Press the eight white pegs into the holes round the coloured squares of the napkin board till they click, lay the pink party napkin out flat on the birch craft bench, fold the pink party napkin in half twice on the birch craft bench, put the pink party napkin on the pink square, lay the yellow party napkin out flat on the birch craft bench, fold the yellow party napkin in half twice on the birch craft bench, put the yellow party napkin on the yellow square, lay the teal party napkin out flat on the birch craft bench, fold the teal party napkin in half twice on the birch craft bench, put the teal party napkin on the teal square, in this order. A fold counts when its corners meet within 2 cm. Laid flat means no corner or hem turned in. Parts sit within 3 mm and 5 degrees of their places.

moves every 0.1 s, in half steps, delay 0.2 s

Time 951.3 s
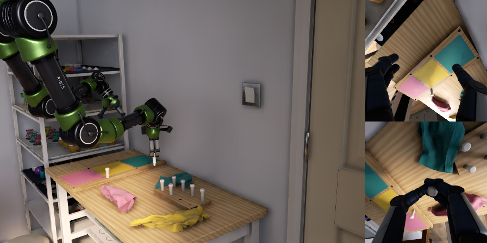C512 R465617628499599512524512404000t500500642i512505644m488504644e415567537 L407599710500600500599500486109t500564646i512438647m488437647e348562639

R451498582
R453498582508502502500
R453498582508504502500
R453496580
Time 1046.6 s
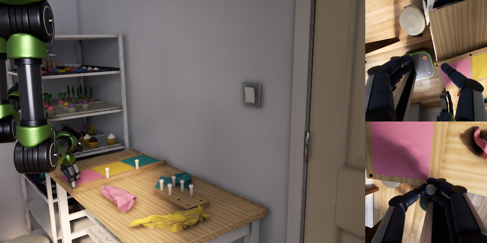C512 R380636612506596528579512440000t500497643i512510646m488501643e393576500 L332605660500600500596500528059t500539645i512462646m488463646e332572574

R499516496
hold
hold
hold
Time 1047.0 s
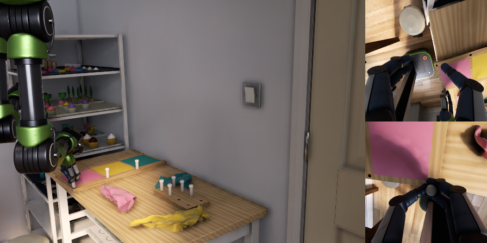C512 R380637612506596528579512440000t500497643i512509646m488501643e393576500 L332605660500600500596500528059t500539645i512462646m488463646e332572574

R500508498
hold
hold
R499504496
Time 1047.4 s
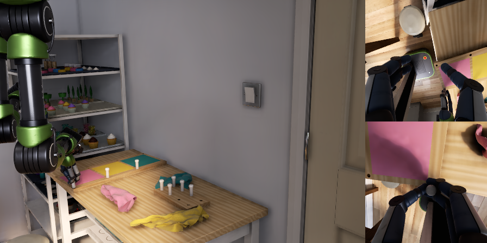C512 R380638612506596528579512440000t500497643i512509646m488501643e393576500 L332605660500600500596500528059t500539645i512462646m488463646e332572574

R498502498
R500500498
R500496498
Ri500491496
hold
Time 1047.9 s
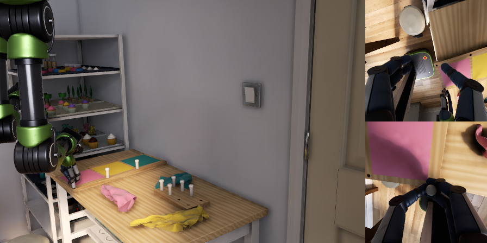C512 R380638612506596527579512440000t500497643i512509646m488501643e393576501 L332605660500600500596500528059t500539645i512462646m488463646e332572574

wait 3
R500500498
R500504498
R500508498
R500510498
R500510498
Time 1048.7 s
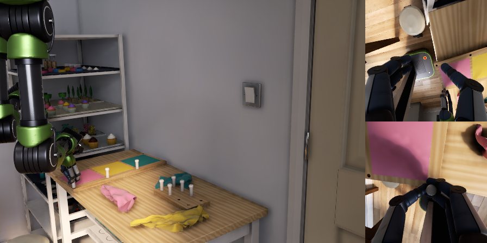C512 R380638612506596527579513440000t500497643i512509646m488501644e393576500 L332605660500600500596500528059t500539645i512462646m488463646e332572574

R500510498
hold
hold
R500510498i500492497m500497499
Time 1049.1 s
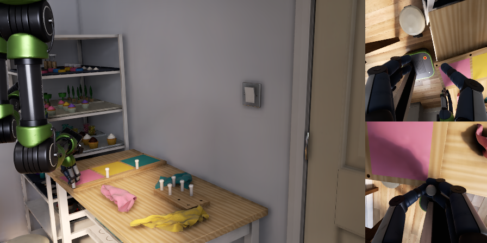C512 R380638612506596528579513440000t500497643i512509645m488500643e393576501 L332605660500600500596500528059t500539645i512462646m488463646e332572574

R501512496t500505497i500495498m500501500
R501514496t500496500i500499500m500507502
R501516496t500490502i500504501m500511503
Rt500490502m500513504
Ri500505501m500515505
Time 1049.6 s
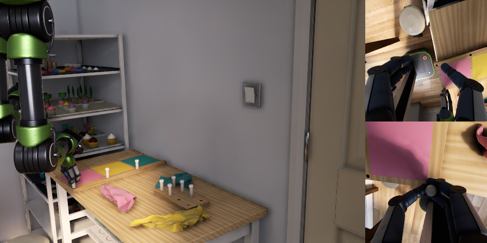C512 R380639612506596528579512440000t500495643i512509645m488500642e393576501 L332605660500600500596500528059t500539645i512462646m488463646e332572574

Ri500504501m500517506
Rm500519506
Ri500502501m500520506
Rm500521507
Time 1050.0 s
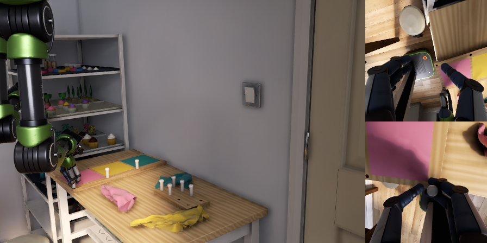C512 R380639612506596528579513440004t500487645i512513646m488503643e393576501 L332605660500600500596500528059t500539645i512462646m488463646e332572574

Ri500501501m500522507
Ri500500501m500523507
R503512495t500497500i500503501m500528507
R503516495i500503500m500530507
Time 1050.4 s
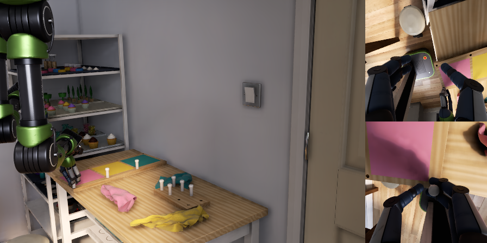C512 R379639612506596528579513440006t500486645i512515647m488505643e393576501 L332605660500600500596500528059t500539645i512462646m488463646e332572574

R503518495m500532507
R505520495m500533507
R505520493m500534507
R507522493i500499500m500535507
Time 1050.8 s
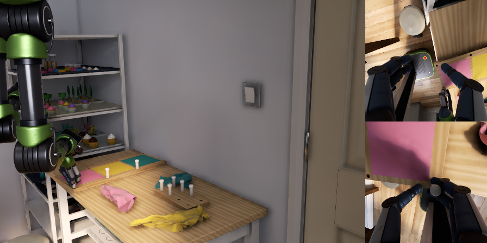C512 R379639613506596528579513440012t500484645i512518647m488508644e393576501 L331605660500600500596500528059t500539645i512462646m488463646e332572574

R507522493m500537506
Ri500498499m500538506
Ri500497499m500540506
Ri500496499m500541506
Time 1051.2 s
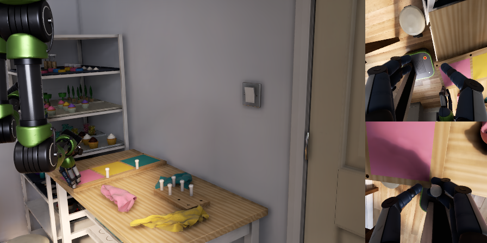C512 R379640613506596528579513440013t500484645i512518647m488508644e393576501 L331605660500600500596500528059t500539645i512462646m488463646e332572574

Rm500543506
Ri500495499m500544506
R508520491t500495500i500500499m500551504
Rt500494500m500553503
R508524491i500500499m500555503
Rm500555502
R510528490m500554503
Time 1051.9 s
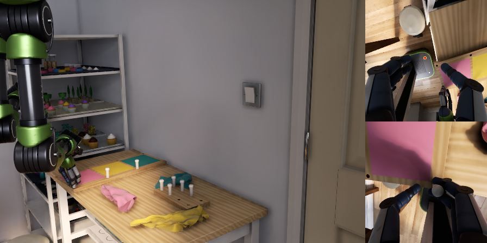C512 R379640613505596528579513440020t500479645i512521647m488511643e393576502 L331605660500600500596500528059t500539645i512462646m488463646e332572574

hold
hold
hold
R512524492498512500500
R514522493498524500500i500496500
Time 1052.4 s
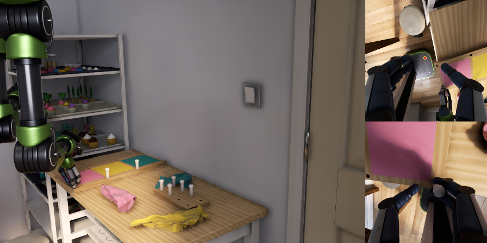C512 R378640613506596528579513440023t500478645i512522646m488513643e393576502 L331605660500600500596500528059t500539645i512462646m488463646e332572573

R513522494500532500500
R515520495500534500500
R515520495500536498500
R515518495500536498500
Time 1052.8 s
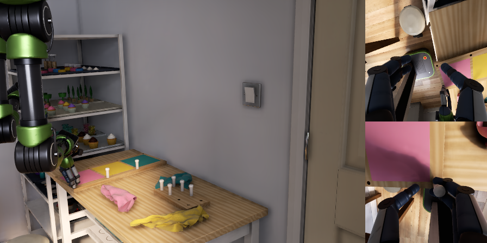C512 R379640613509596526570512430023t500478645i512522647m488513643e394576502 L331605660500600500596500528059t500539645i512462646m488463646e332572574

R517516495500536498500
R517516495500534498500i500495499
R515516495500524498500
R514516493i500494498
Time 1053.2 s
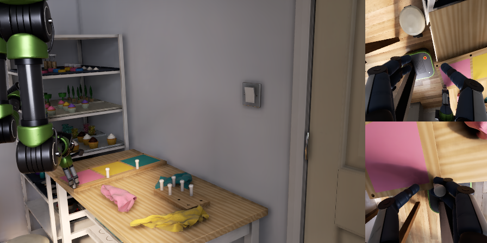C512 R379640614514596523554512417025t500478645i512523648m488516644e394576502 L331605660500600500596500528059t500539645i512462646m488463646e332572574

Ri500493498
hold
Ri500492498
Ri500491497
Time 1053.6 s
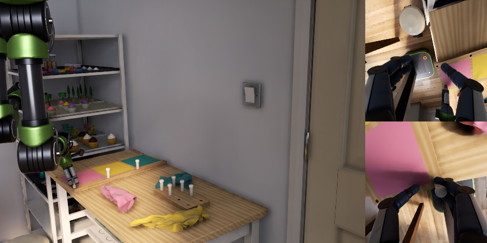C512 R380640614515596522547513413026t500478645i512524647m488518645e395576502 L331605660500600500596500528059t500539645i512462646m488463646e332572573

R512518490498496500500m500546502
R512518490495490505500i500491497
R512518490492484511500i500490497
R512516490491480515500
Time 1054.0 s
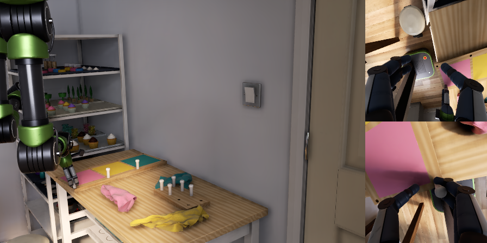C512 R380640614514597522548513413026t500478645i512523647m488518645e395576502 L331605660500600500596500528059t500539645i512462646m488463646e332572574

R512516490491478515500
R510516490491478516500i500489498
R510516490491478516500
R510516492490478518500
